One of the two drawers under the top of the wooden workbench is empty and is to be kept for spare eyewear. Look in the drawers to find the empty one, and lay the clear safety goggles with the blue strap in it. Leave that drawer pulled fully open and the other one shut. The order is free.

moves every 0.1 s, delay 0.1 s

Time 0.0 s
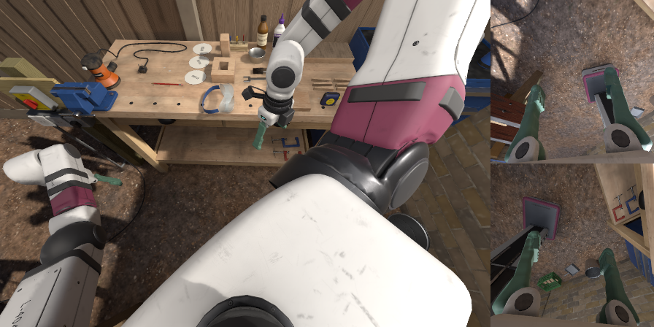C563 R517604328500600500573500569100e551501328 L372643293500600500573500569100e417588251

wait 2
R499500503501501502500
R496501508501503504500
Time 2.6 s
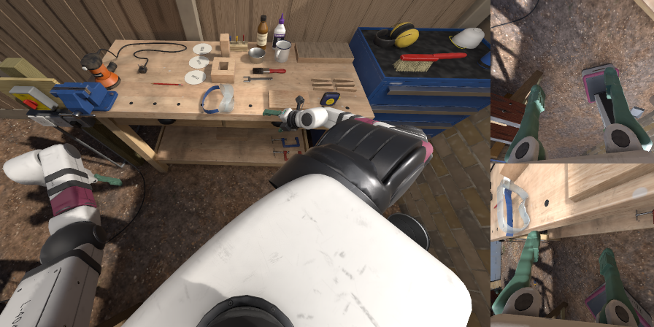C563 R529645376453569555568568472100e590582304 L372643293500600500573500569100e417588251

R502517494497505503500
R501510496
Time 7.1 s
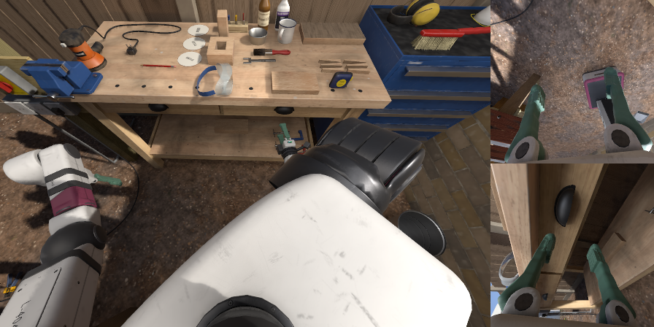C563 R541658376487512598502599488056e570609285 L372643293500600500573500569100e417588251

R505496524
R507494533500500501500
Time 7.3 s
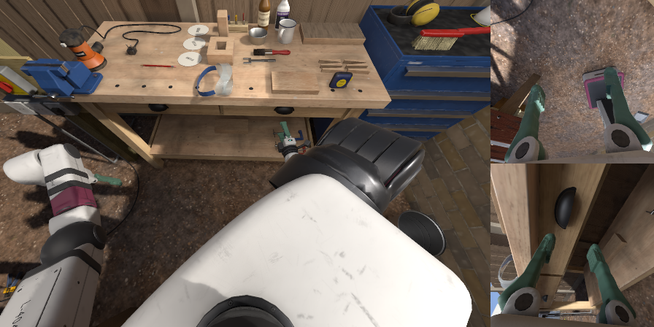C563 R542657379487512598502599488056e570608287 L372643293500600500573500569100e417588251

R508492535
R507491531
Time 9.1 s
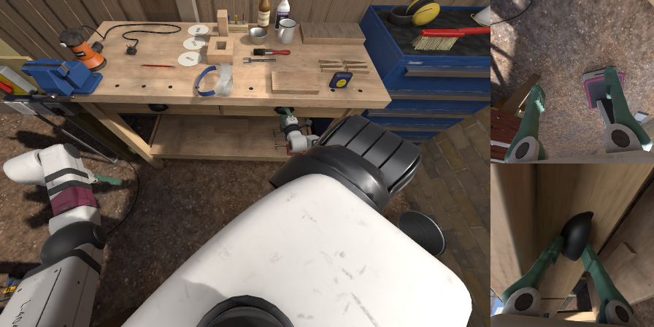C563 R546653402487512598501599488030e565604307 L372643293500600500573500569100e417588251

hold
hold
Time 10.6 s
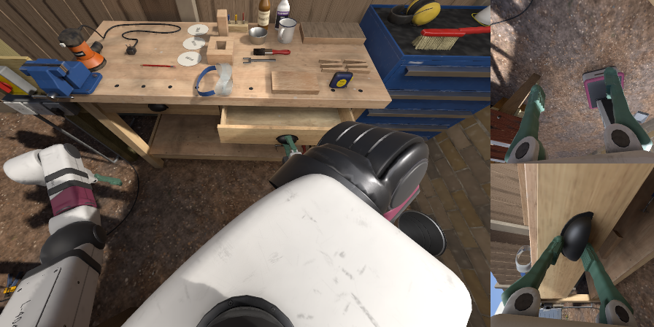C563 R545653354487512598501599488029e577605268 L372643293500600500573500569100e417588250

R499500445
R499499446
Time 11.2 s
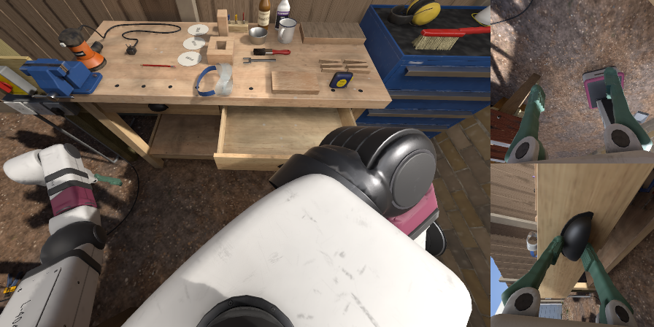C563 R544653319487512598501599488029e573597240 L372643293500600500573500569100e417588251

R499499468
R500499478
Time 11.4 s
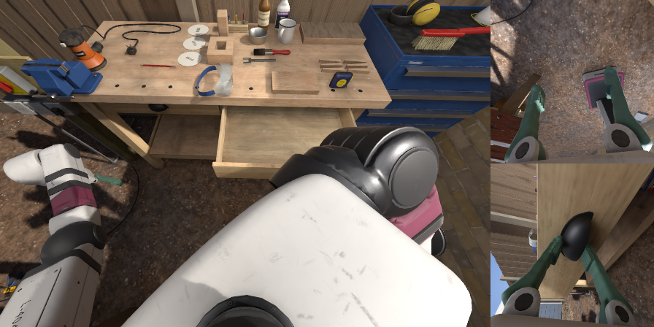C563 R543653311487512598501599488029e571595234 L372643293500600500573500569100e417588251

R500499482
R500499486
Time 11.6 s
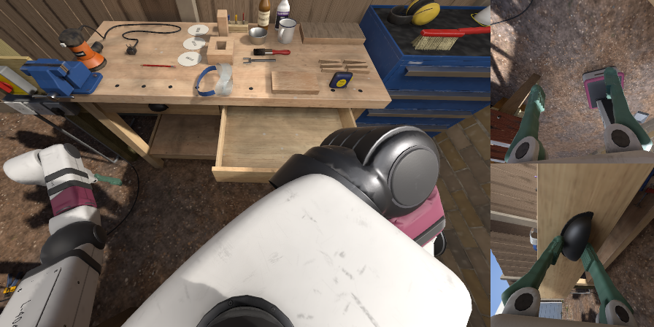C563 R543653307487512598501599488029e569593231 L372643293500600500573500569100e417588251

hold
hold
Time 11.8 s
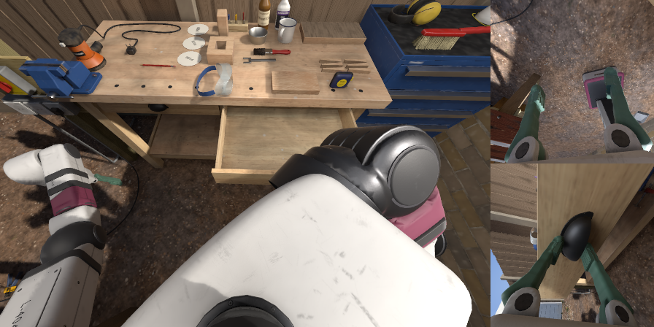C563 R543653305487512598501599488029e568593229 L372643292500600500573500569100e417588250

hold
R500499497500500500500
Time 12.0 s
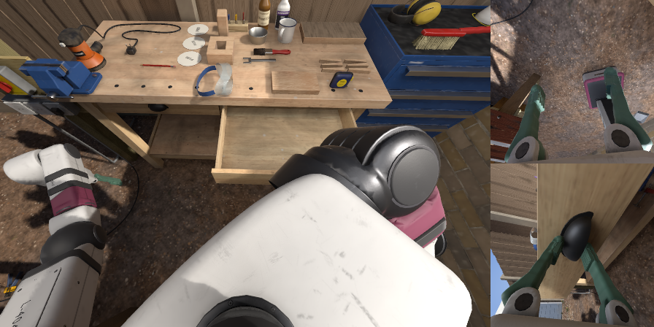C563 R543653305487512599501599488029e568593229 L372643292500600500573500569100e416588250

hold
hold
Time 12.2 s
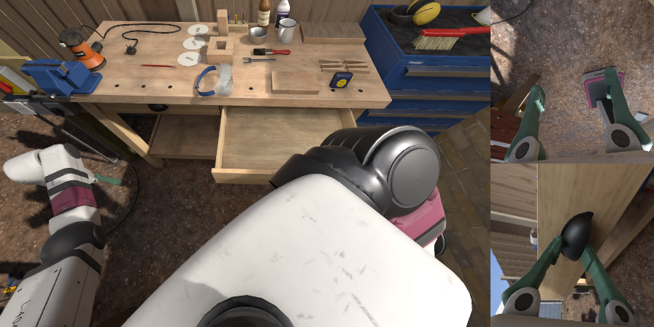C563 R543653306487512599501599488029e569593230 L372643293500600500573500569100e417588251

hold
R500500499
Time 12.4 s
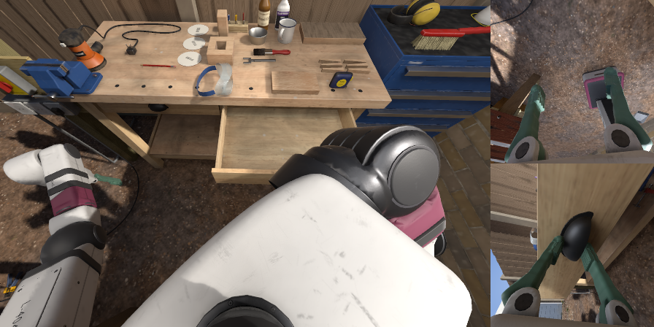C563 R543653306487512599501599488029e569593230 L372643293500600500573500569100e417588251

hold
hold
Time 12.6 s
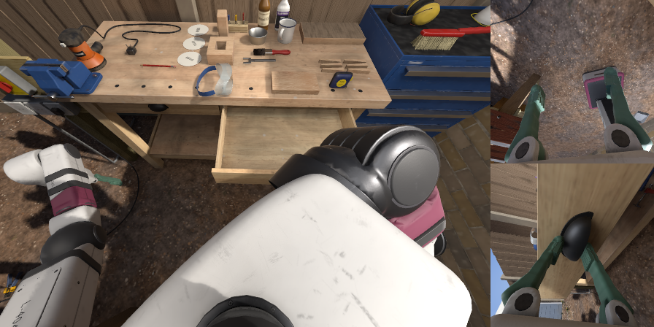C563 R543653306487511599501599489029e569593230 L372643293500600500573500569100e417588251

hold
R500500500
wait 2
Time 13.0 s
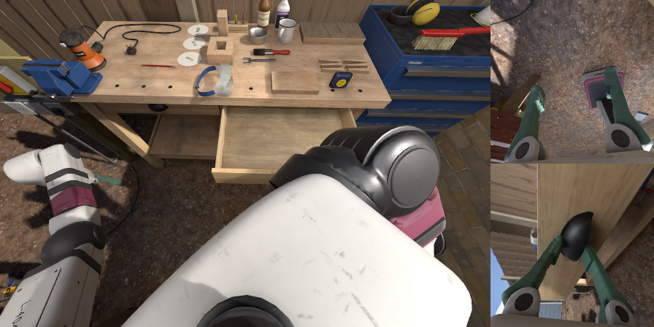C563 R543653306487511599501599489029e569593231 L372643293500600500573500569100e417588251

hold
R500500500500500500523
hold
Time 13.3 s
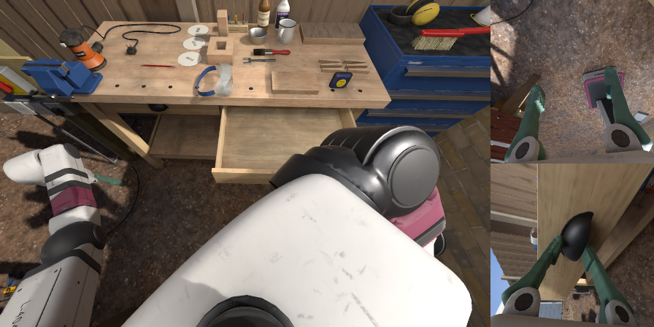C563 R543653306487511599501599489029e569593231 L372643293500600500573500569100e417588251

hold
hold
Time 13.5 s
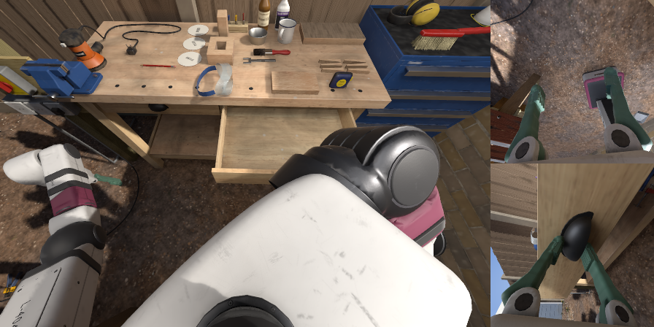C563 R543653306487511599501599489031e569593231 L372643293500600500573500569100e417588251

hold
hold
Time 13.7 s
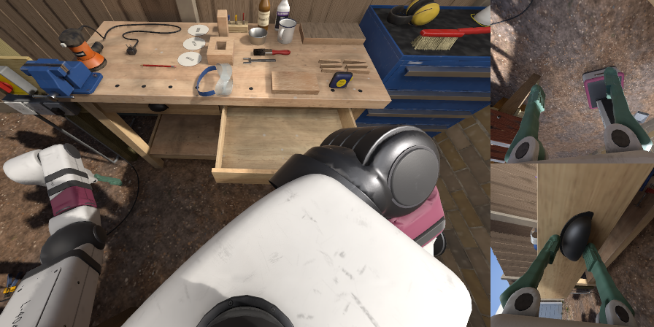C563 R543653306487511599501599489046e569593231 L372643293500600500573500569100e417588251

hold
hold
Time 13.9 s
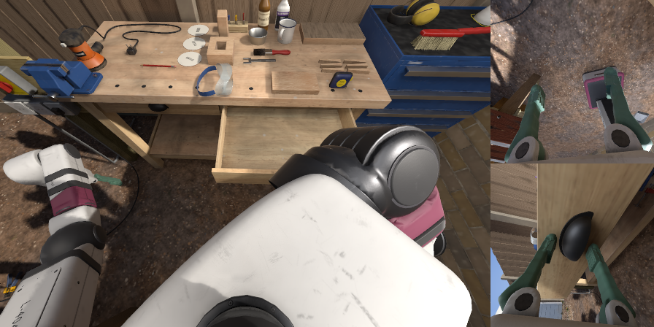C563 R543653306487511599501599489052e569593231 L372643293500600500573500569100e417588251

R500500499
R501500489499500499500
R502499479
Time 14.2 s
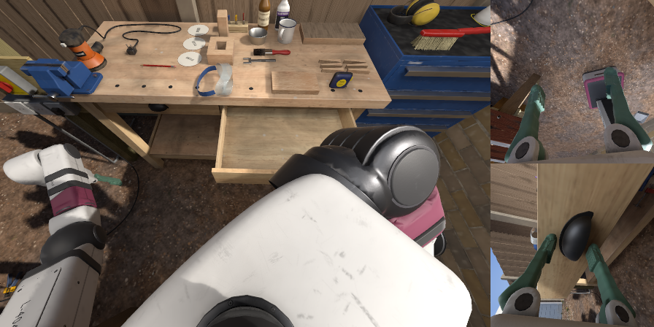C563 R543653305487511599501599489052e569593231 L372643293500600500573500569100e417588251

R503499475
R503498476501500500500
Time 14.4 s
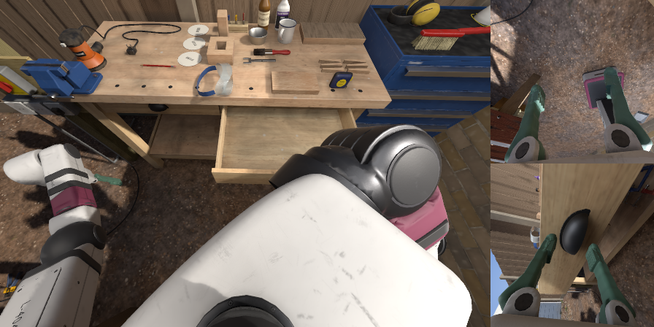C563 R544653300487512598501599488052e568591228 L372643293500600500573500569100e417588251

R499487489505499500500
R495474504510498500500
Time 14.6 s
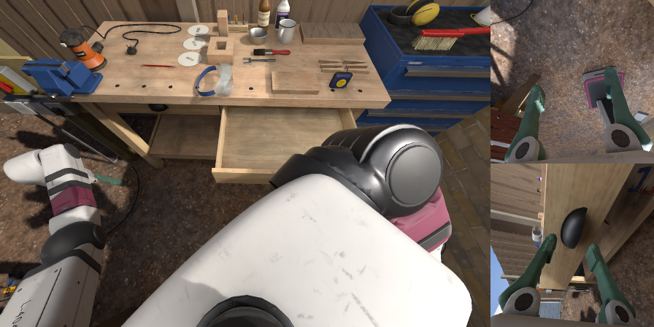C563 R544651295487511599502599489052e567590226 L372643293500600500573500569100e417588251

R493468510512498500500
R493468510512499500500
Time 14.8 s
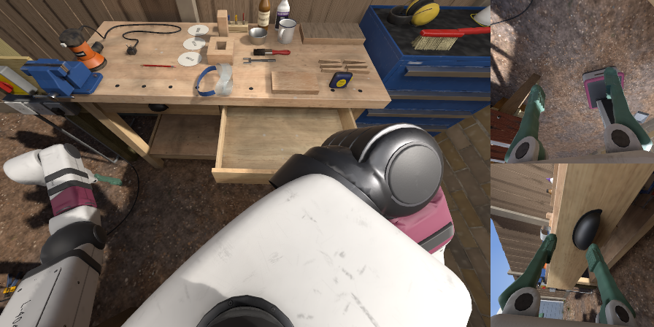C563 R543645297486502599502600498052e567588225 L372643293500600500573500569100e417588251

R492464510514499500500
R491460509515498499504
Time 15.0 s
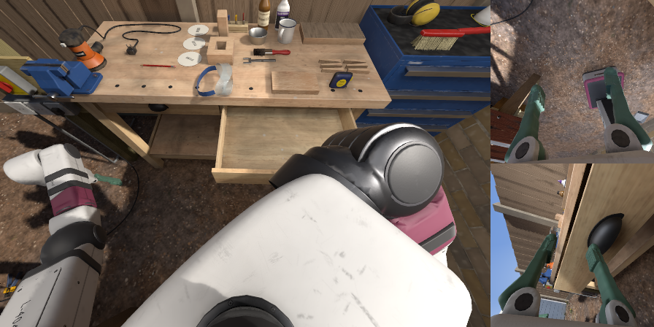C563 R541638299485493599502600507052e567587224 L372643293500600500573500569100e417588251

R491458509516497499500
R490457510517497500500
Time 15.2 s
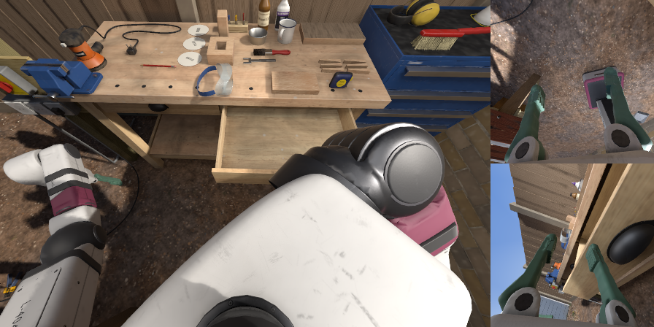C563 R539628301483482597502598519052e567587223 L372643293500600500573500569100e417588251

R489457510517497500500
R488456510517497499500
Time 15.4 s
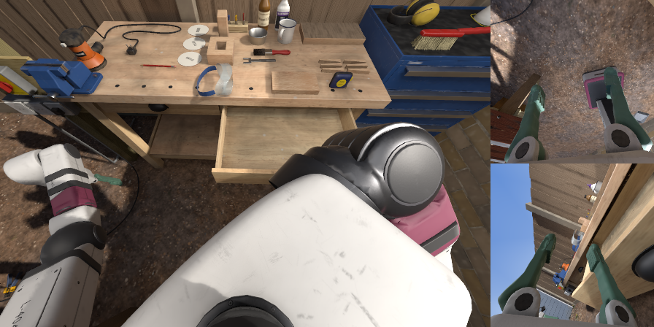C563 R537619304481470593502595531056e568586224 L372643293500600500573500569100e417588251

R486456511516496499500
R483458513516494499505
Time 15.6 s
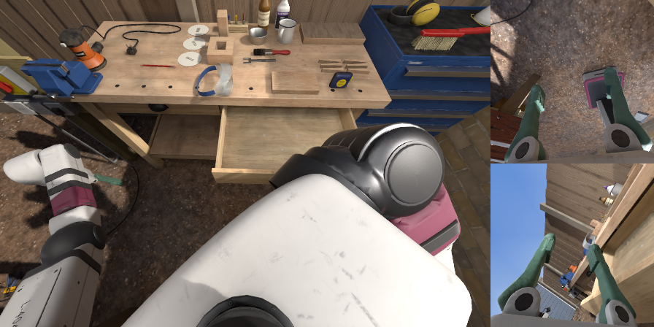C563 R534609306479459589502590543056e570586225 L372643293500600500573500569100e417588251

R478462518514491498500
R473468523512490496500
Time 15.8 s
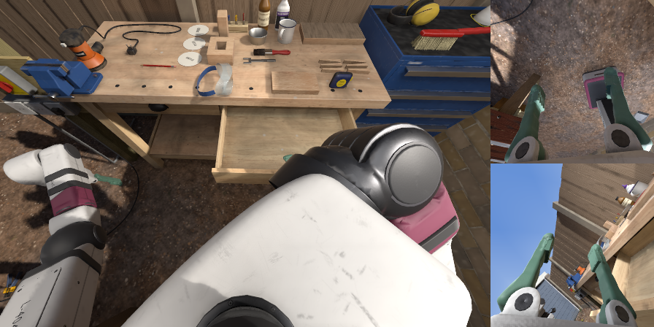C563 R530600309474449582500585553061e573587228 L372643293500600500573500569100e417588251

R468476527508489494500
R465485530505487492505
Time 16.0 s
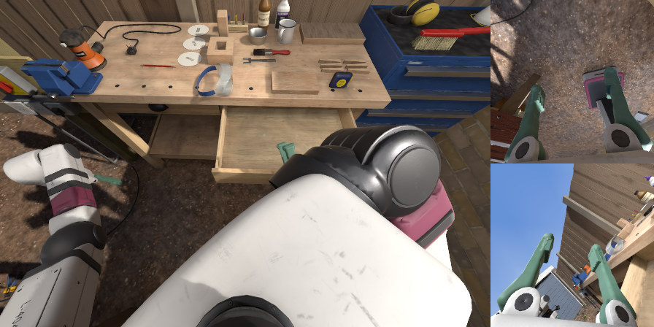C563 R523593315466443575498580560061e577590235 L372643293500600500573500569100e417588251

R463493531503487490500
R461498531500488488500
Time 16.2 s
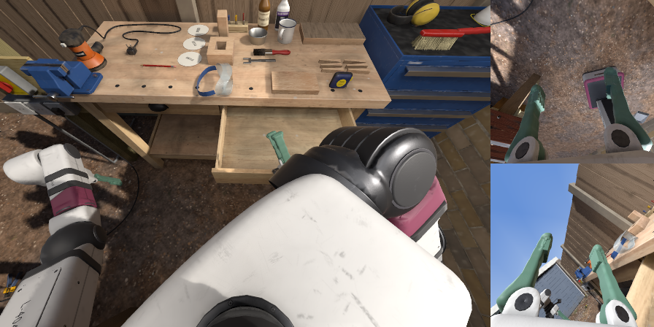C563 R515590321454443569497578563066e581594246 L372643293500600500573500569100e417588251

R461501531499490487500
R462504530499491486504
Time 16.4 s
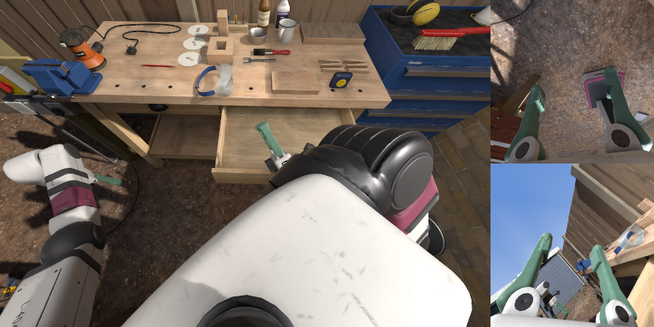C563 R507589328444448564499578563066e583597257 L372643293500600500573500569100e417588251

R463505530498491485500
R464505531498492484500
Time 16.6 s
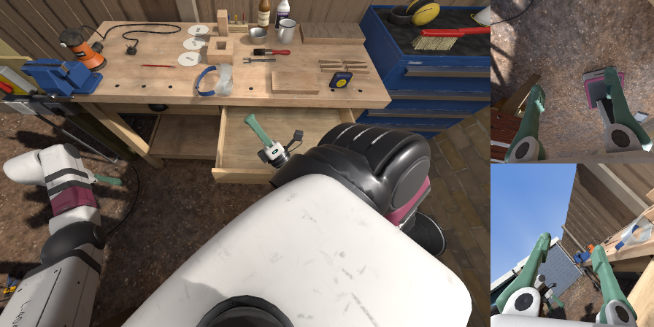C563 R498590335434454560503578563070e583599268 L372643293500600500573500569100e417588251

R466504531498494484500
R467503531498495484505
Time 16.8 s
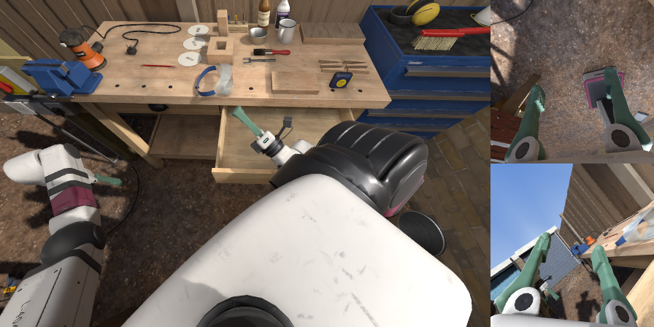C563 R490591342426462556508578563070e583600279 L372643293500600500573500569100e417588251

R467501530497496483500
R468499530497497483500
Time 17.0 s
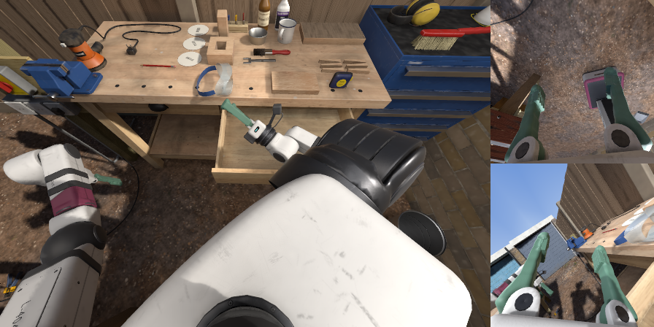C563 R483591348420472553515577562075e581599290 L372643293500600500573500569100e417588251

R471497530497498483500
R474496529496499483506
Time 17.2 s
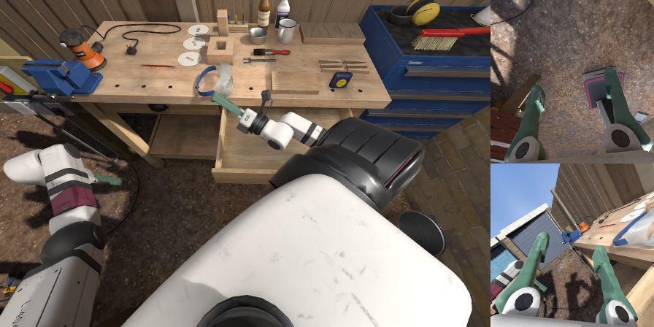C563 R476590355416483552523575562075e578598300 L372643293500600500573500569100e417588251

R479498522496499485500e486488535
R487498518497501490500
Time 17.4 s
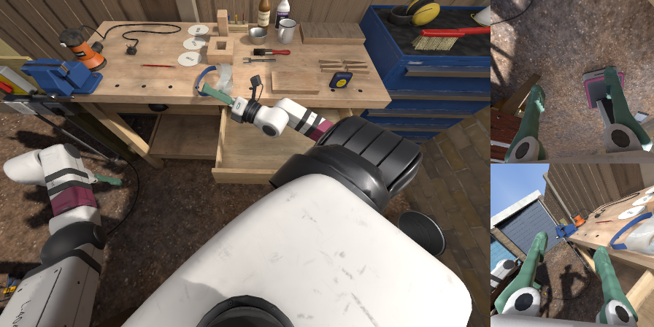C563 R470589360414495551531574560081e574596309 L372643293500600500573500569100e417588251

R493497518497503492500
R493497517497502492500
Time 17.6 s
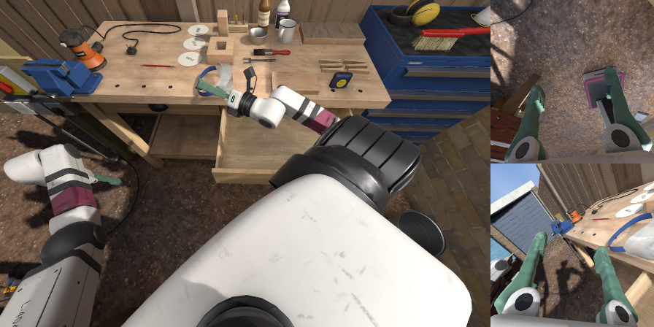C563 R468588364415501552537572558081e573593315 L372643293500600500573500569100e417588251

R491497520497502489500
R490496525496504486505
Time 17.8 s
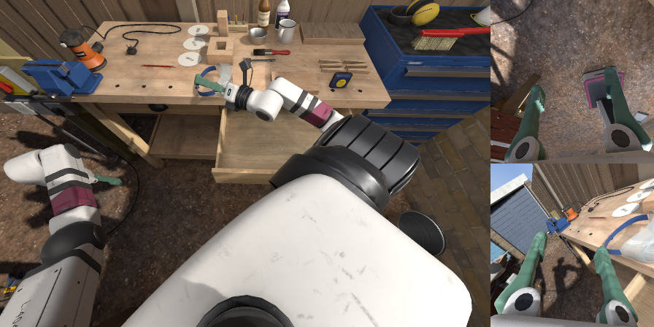C563 R466588368416509553542571556081e570592319 L372643293500600500573500569100e417588251

R492496526495505485500
R495496525494505485500
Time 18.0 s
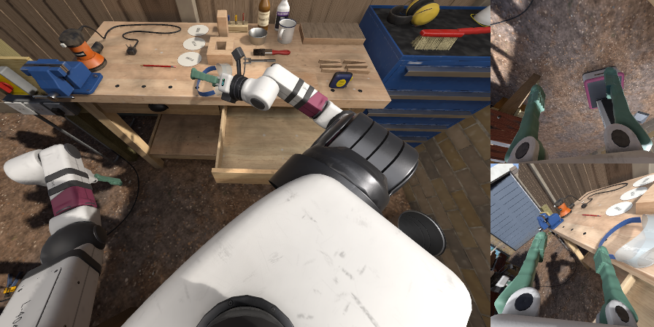C563 R464587374419520555552568552081e566589325 L372643293500600500573500569100e417588251

R499497525494506485500
R503498524494506486500
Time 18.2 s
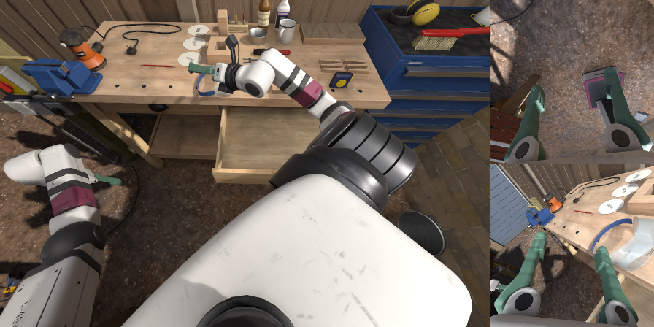C563 R463586379424531557561563547084e561586330 L372643293500600500573500569100e417588251

R505499522494506486500
R507501521493506486500
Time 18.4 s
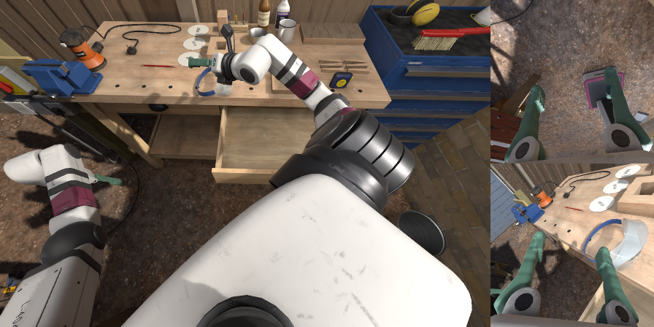C563 R464586385430542558570558542086e557584334 L372643293500600500573500569100e417588251

R508502520492506486500
R509503519492505486500
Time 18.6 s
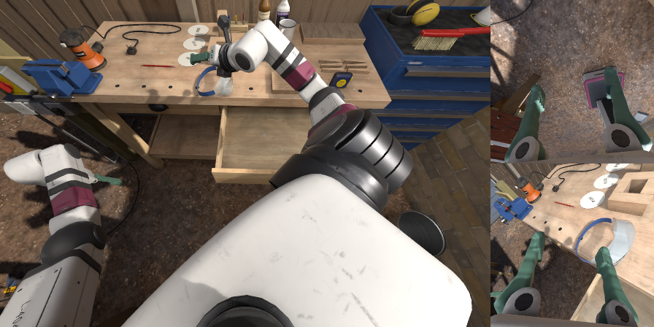C563 R466586389438552559578552535086e553581337 L372643293500600500573500569100e417588251

R510504517492505486500
R510505516492505486500
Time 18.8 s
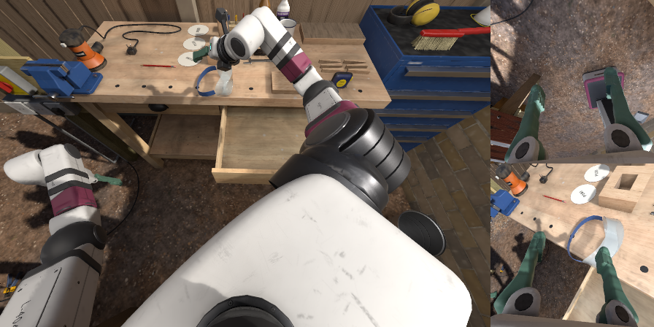C563 R468587394446562557584546529086e548578340 L372643293500600500573500569100e417588251

R510506514491504486500
R511506513490503487500
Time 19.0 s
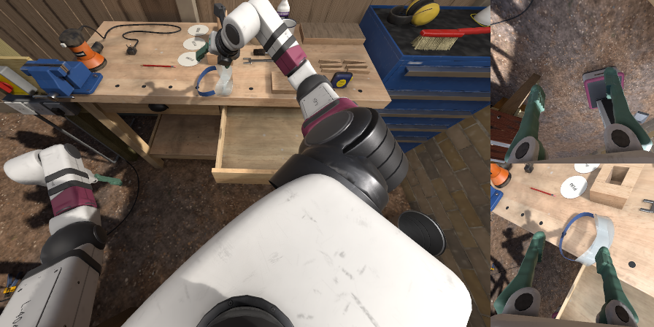C563 R470588397455571554589538524086e544576342 L372643293500600500573500569100e417588251

R511507512490503487500
R510508510490503487500
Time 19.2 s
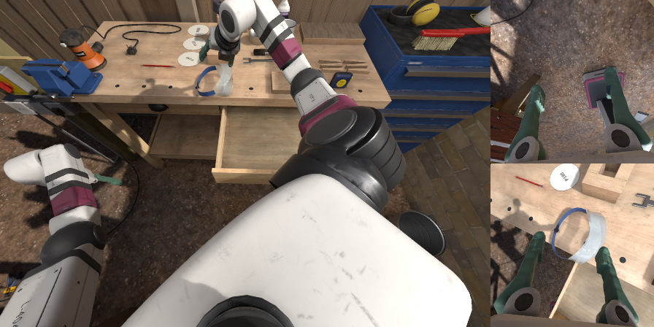C563 R473589400464579549593531519086e539573344 L372643293500600500573500569100e417588251

R509508509490503488500
R509508508490503488500
